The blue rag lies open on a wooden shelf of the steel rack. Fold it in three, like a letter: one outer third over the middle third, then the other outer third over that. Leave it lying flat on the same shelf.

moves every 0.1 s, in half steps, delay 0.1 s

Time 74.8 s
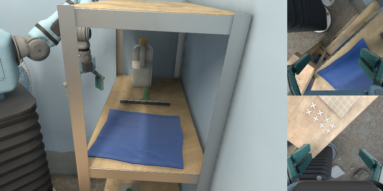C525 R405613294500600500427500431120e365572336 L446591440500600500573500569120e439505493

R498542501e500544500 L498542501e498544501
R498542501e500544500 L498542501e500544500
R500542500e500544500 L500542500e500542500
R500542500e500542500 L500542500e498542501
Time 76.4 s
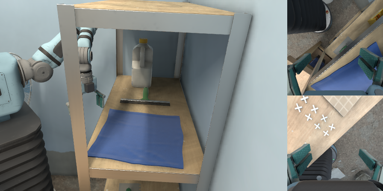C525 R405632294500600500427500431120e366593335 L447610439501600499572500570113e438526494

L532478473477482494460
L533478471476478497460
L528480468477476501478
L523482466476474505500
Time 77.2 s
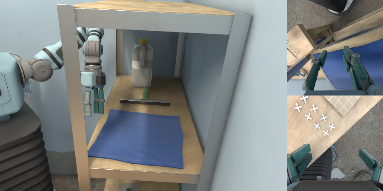C525 R405632294500600500427500431120e366594335 L457602426502595468543528586045e441538503

L517492461478468524500
L519494459477466526500
L522496457478462530500
L525500461480460531500
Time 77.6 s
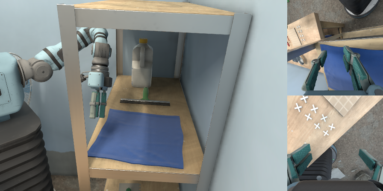C525 R405632294500600500427500431120e366594336 L461600418495588453515547587045e444540501

L531504459481456533500
L539506457481452533500
R500500500 L548512458483448533500
L557518461483444533500
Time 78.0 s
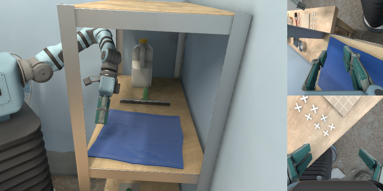C525 R405632294500600500427500431120e366594336 L468601410492580440475556579045e447540497

L569528466485440532500
L573532473487442527500
L567534481492448521500
L553528488496460514500
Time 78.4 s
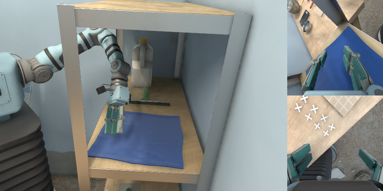C525 R405632294500600500427500431120e366594336 L482607403501573431435552555045e451540490

L525514494497480505500
L508504498
hold
hold
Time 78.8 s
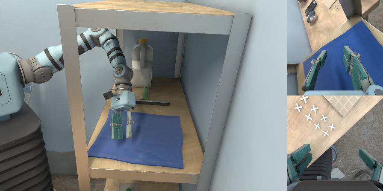C525 R405632294500600500427500431120e366594336 L487610402506572431426550545045e453541487

L499500498500498500500
L499500496494490506500
L500500492480478517500
L502500487463462530500
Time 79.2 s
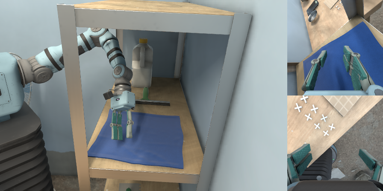C525 R405632294500600500427500431120e366594336 L487610402508570429422549540045e453541487

L505496484451446545500
L506492486439434561500
L509488489430428572500
L510488497425426582500
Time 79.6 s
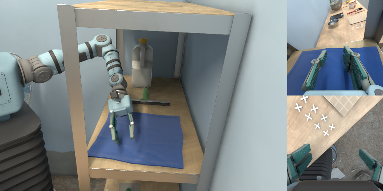C525 R405632294500600500427500431120e366594336 L488609399520544413403522489045e454556497

L510492505420428588500e475648548
L506496513422434587500
L503502518427442583500
L500508519439454573500
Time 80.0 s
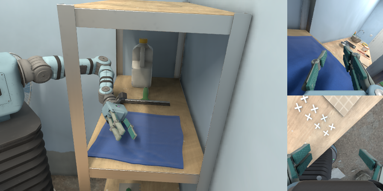C525 R405632294500600500427500431120e366594335 L490608400547516413429449452045e450584507

L497508518451464557500
L495508512466476540500
L497506505483488520500
hold
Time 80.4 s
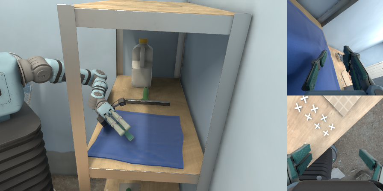C525 R405632294500600500427500431120e366594335 L490609403562511422466414461045e443602507

hold
L500498500
R500494500e500494500 L500492500e501488502
R500480500e500480500 L498480501e501478502
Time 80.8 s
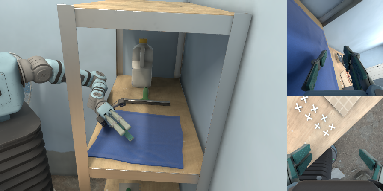C525 R405632294500600500427500431120e366594336 L490609403562510422467414462045e443604507

R500464500e500466500 L498466501e500464500
R498454501e500456500 L498454501e503450501
R498448501e500452500 L500446500e507440502
R500452500e500454500 L500450500e504446501
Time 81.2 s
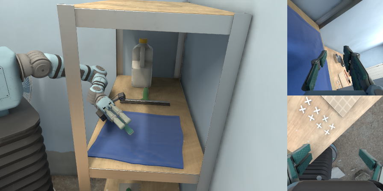C525 R405624294500600500427500431120e366588335 L490601403562511422467414462045e443596507

R500458500e500458500 L500458500498500501500e501456502
R500462500e500460500 L500462500e498462501
R500462500e500462500 L500462500500500500500e498462501
R498460501e500460500 L500460500e500460500
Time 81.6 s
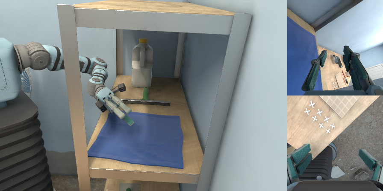C525 R405615294500600500427500431120e366578335 L490592403562510422467413462045e444586507

R498460501e500460500 L498460501e498460501
R500460500e500458500 L498458501e498460501
R500460500e500458500 L498458501e498460501
R500458500e500458500 L500460500e498462501
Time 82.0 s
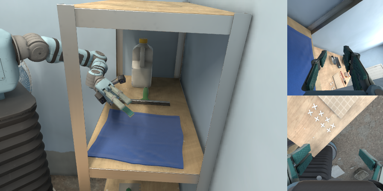C525 R405606294500600500427500431120e366570335 L490583403562510422467414462045e444577507

R500464500e498462501 L500464500e496468499
R500476500e499470503 L500476500e489484499
Le491494499
hold
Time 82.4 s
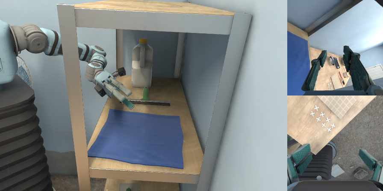C525 R405600294500600500427500431120e366562335 L490577403562510422467414462045e443571507

hold
hold
hold
L503504516491482530500
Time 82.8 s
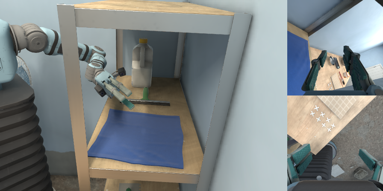C525 R405600294500600500427500431120e366561336 L490577403562510422467414462045e443571507

R498498501 L506514532482462562500
L507526548478450576500
L509532556478446576500
L514536565479442574500
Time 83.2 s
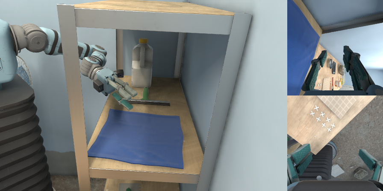C525 R405600294500600500427500431120e366562336 L491581410572530438515405472045e444570506

L515538569481438573500
L519540574480432571500
L520540578481430567500
L520542578482426564500
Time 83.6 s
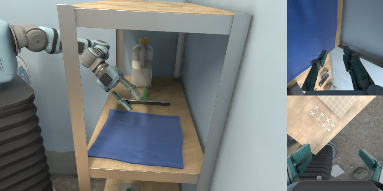C525 R405600294500600500427500431120e366562336 L494589424572559463565424505045e449563505

L520542578484424562500
L519542576485426559500
L520542578486424557500
L519540574486422555500
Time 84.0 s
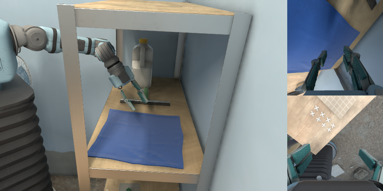C525 R405600294500600500427500431120e366562336 L499598439552584488576461552045e451560503

L519540567486422550500
L518540564488424548500
L516540558487426546500
L514532546486430544500
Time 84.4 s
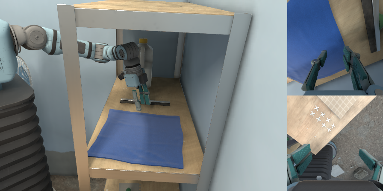C525 R405600294500600500427500431120e366562336 L503606453521598498545492589045e452565499

L510522532487436538500
L505512515493460523500
hold
L498500501
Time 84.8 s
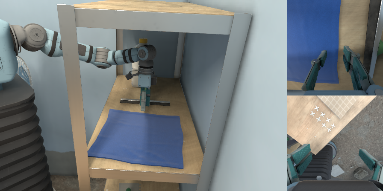C525 R405600294500600500427500431120e366562336 L505611459499600492511508599045e455569492

hold
L498502501
L501526496502498499500
L503550491504496499500
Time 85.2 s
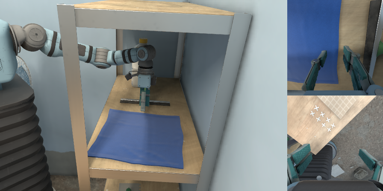C525 R405600294500600500427500431120e366561336 L505611459500600494511506599045e455569492

L504550492
L501534497
L499516498
L497514499500500500490
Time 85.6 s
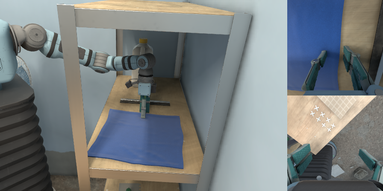C525 R405600294500600500427500431120e366561336 L506619457501600495509505599046e454573489

L499514496
L500512492498498501481
L501514489
L501514491501500502490
